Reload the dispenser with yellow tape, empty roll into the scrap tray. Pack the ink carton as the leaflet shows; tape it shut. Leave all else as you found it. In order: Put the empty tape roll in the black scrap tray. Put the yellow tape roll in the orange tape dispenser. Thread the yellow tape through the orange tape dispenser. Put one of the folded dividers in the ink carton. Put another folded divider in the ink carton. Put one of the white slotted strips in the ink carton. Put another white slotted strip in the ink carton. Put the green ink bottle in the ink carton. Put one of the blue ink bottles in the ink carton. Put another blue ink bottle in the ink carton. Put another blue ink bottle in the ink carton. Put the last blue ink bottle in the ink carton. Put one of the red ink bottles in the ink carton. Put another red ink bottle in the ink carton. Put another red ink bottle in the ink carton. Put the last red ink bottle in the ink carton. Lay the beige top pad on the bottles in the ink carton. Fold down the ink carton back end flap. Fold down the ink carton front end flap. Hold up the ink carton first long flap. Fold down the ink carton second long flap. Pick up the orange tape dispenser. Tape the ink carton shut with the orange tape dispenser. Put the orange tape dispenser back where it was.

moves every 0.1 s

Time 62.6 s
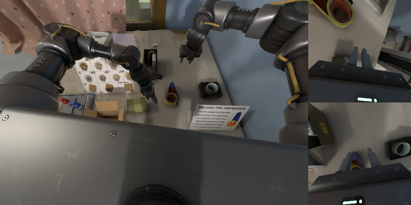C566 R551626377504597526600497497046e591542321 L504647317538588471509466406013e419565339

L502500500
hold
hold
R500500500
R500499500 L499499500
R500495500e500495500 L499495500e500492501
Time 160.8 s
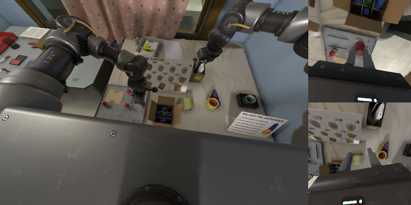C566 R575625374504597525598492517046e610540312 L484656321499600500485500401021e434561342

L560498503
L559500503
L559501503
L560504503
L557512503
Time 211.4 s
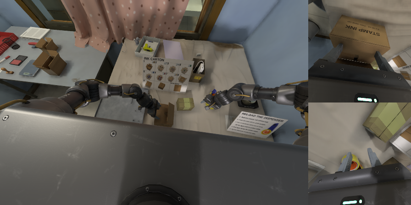C566 R605691331495597523421482558046e636575287 L511692315547588493514500599096e418612316

R561509517506477489500e510503485
R559509516505477489500e507506487
R559509516505477489500e505507489
R559509515506478489500e504509489
R548507512505482491500e502510491
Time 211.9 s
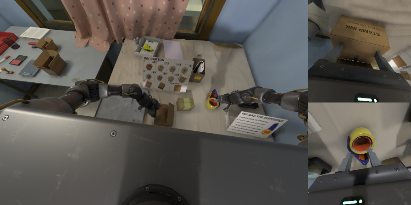C566 R637696339503595532402496519046e639579280 L510692315547588493514500599096e418612316

R533504509503487494500
R517502506502493497500
hold
hold
R499500500
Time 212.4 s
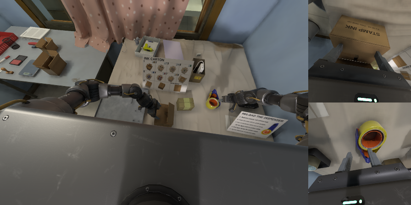C566 R643696341503594534401500510046e639581279 L511692315547588493514500599096e418612316

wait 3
R499501501
hold
hold
R500500501
hold
R499507502500502500500
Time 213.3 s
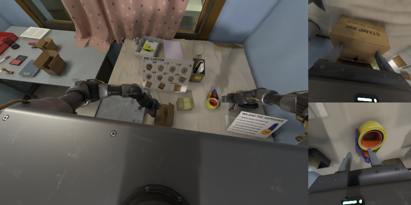C566 R643696341503594534401500511046e639581280 L511692315547588493514500599096e418612316

R498519503500506500500
R497528503500507500500
R498530502
R499529500500502499500
R500526500500501499500
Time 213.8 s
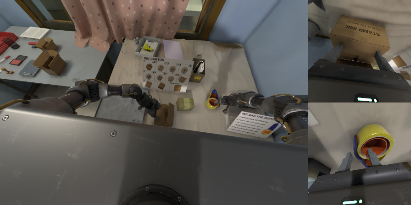C566 R642710342506594534402500518046e630593282 L511692315547588493514500599096e418612316

R500518500
hold
hold
R500500500
hold
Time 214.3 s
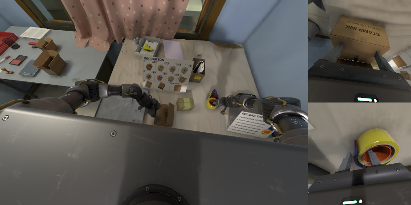C566 R642714342507594534402500519046e626598283 L511692315547588493514500599096e418612316

R500500500500500500460
R500500501500500500460
R500500501500500500460
R499501500500500500470
hold
hold
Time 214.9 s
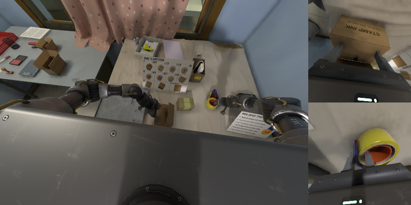C566 R642714342507594534402500519026e626598283 L511692315547588493514500599096e418612316

R500496500
R500488501
R501472502499502502500
R500455500498506507500
R499442499497509511500
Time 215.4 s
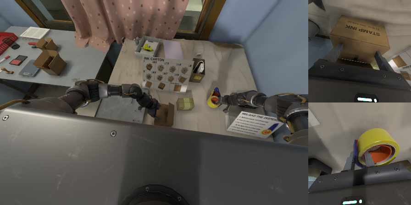C566 R642703342504595532403497523026e634588281 L511692315547588493514500599096e418612315

R498436499496512513500
R496434500495513514500e525453488
R493434500494514516500e520457488
R484439496491517518500e514464492
R470447491487521521500e509474494
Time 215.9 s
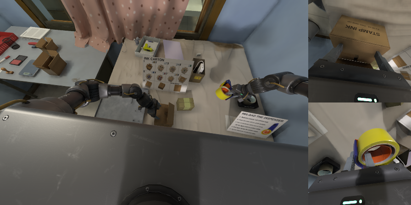C566 R638669341486596524416476548026e647565275 L510692315547588493514500599096e418612316

R456460488484524522500
R444475485481525523500
R437488483479525523500
R432495482479525523500
R431497483479524522500
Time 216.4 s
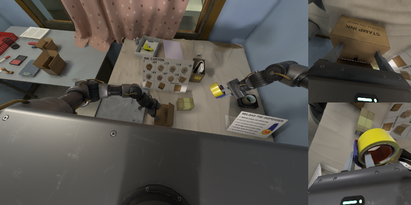C566 R609657332454589506459473587026e647564274 L511692315547588493514500599096e418612315

R432497482479524523500
R432496482477523522500e496522497
R432496482475521520500e493523501
R431496482471518518500
R433495482469515517500
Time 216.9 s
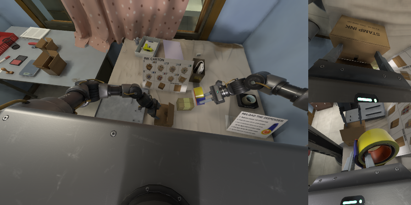C566 R572656322426567494502510599026e644577275 L510692315547588493514500599096e418612316

R433495482467513517500
R433495481467512516500
R434495482467512516500
R434495483467513516500
R442495486471511514500e477539492
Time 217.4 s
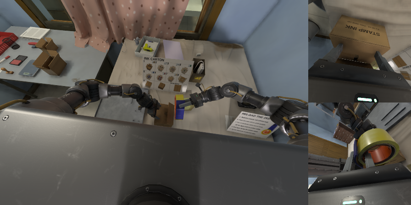C566 R537653313407534483511568573026e632597276 L510692315547588493514500599096e418612315

R456496489477509511500e481530492
R472497494485506507500
R488499497494503504500
R497500500
hold
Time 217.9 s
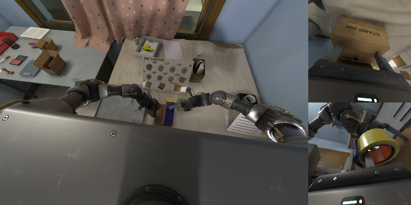C566 R524652309403519485508584554026e626607274 L511692315547588493514500599096e418612316

R500499501
R500504500
R498513501
R495519501
R492518502
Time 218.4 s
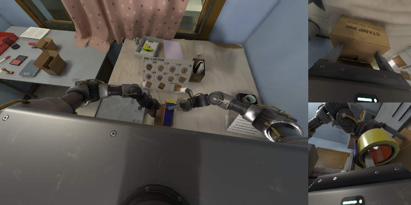C566 R523657310403518485508584554026e623608275 L510692315547588493514500599096e418612316

R490516501
R490515501
R492515499
R496515498
R499513497
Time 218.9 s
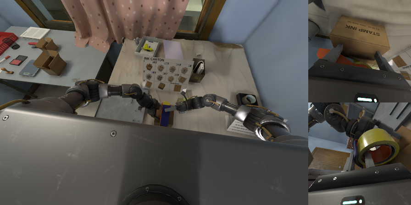C566 R518665309403519485508584554026e617613276 L511692315547588493514500599096e418612315

R500509499
R500507500
R500507500
R500507500
hold
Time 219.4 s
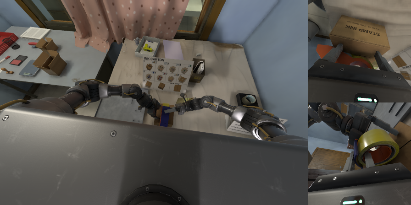C566 R518669309403518484507585552026e615614277 L511692315547588493514500599096e418612316

R501502502
hold
hold
hold
hold
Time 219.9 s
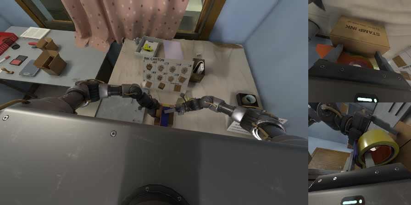C566 R518669309403518484507585552026e615614277 L511692315547588493514500599096e418612316

R501502504
R502503506
R502502510
R502501512
R502501513
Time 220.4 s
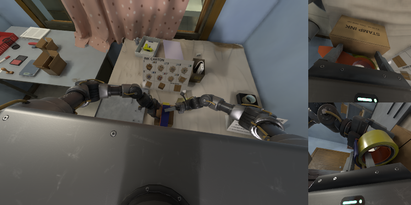C566 R519670312403518484507585553027e614614279 L511692315547588493514500599096e418612316

R502502512
R502502512
R503501514
R503501517
R503501518
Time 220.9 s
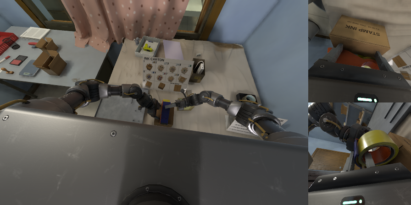C566 R520670318403518484507585553027e611612283 L511692315547588493514500599096e418612316

R503501518
R503501518
R503501518
R503501518
R503501518
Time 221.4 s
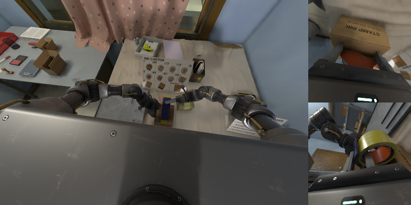C566 R521670327403518484507585553027e606610290 L511692315547588493514500599096e418612316

R503501517
R503501517
R504501517
R503501518
R503501517
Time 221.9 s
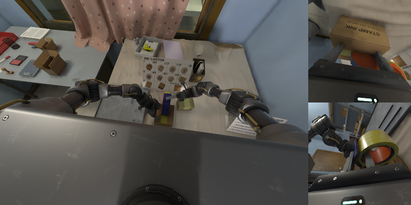C566 R522670335403518485507585553027e599607296 L511692315547588493514500599096e418612316

R503501518
R503501517
R503501517
R503501518
R503502517
